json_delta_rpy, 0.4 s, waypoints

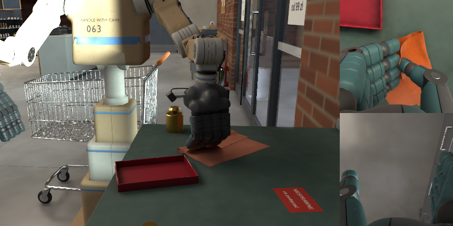R 662 -241 77, 0 0 -100, 0 100 0, 156, tips 0 -96 181, 43 93 184, 14 93 184, -14 93 184, -43 93 184. L 642 432 48, -6 -3 -100, -91 -41 7, 0, tips 0 14 179, 43 -4 177, 14 -4 177, -14 -4 177, -43 -4 177. Camera 1566 424 401, -96 -9 -28, -9 100 -1

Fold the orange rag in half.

{"right": {"position": {"x": 0.0, "y": -0.2, "z": -0.1}, "rotation": {"roll": 0.1, "pitch": -0.1, "yaw": 0.0}}, "left": {"position": {"x": 0.7, "y": 0.9, "z": -1.3}, "rotation": {"roll": 0.0, "pitch": -0.3, "yaw": 1.4}, "thumb": {"thumb_x": 0.0, "thumb_y": 1.0, "thumb_z": -0.5}, "index": {"index_x": 0.0, "index_y": -5.0, "index_z": 2.0}, "middle": {"middle_x": 0.0, "middle_y": -4.5, "middle_z": 2.0}, "ring": {"ring_x": 0.0, "ring_y": -4.5, "ring_z": 2.0}, "little": {"little_x": 0.0, "little_y": -5.0, "little_z": 2.0}}}
